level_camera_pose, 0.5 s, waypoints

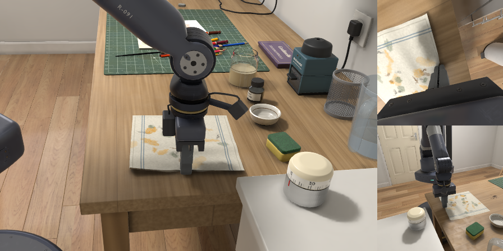R 18 456 578, 0 100 -1, 8 -1 -100, 1. Camera 1229, 3 53 85, 100 -5 0
R504614395500600499508499400001

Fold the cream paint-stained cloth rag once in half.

R504609398503595470507469405000
